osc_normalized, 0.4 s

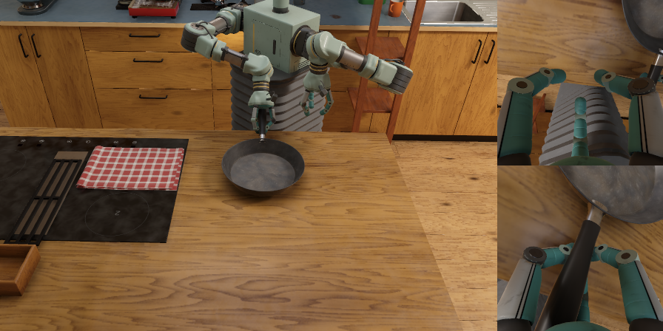R 373 250 45, 42 44 -79, 73 -69 0, 0, tips 0 -9 143, 5 10 140, 3 0 139. L 262 398 160, 0 0 -100, 99 -12 0, 44, tips 0 30 147, 26 -15 147, -27 -15 147. Camera 1378 1223 980, -55 -57 -62, -72 69 1

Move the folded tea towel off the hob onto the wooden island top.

[0.006, -0.009, 0.005, 0.000, 0.000, 0.000, 0.85, 0.000, -0.041, 0.042, 0.046, 0.033, 0.062, -0.036, 0.023, 0.059, 0.000, 0.000, 0.000, 0.000, 0.000, 0.000, 0.38, 0.000, 0.000, 0.000, 0.000, 0.000, 0.000, 0.000, 0.000, 0.000]
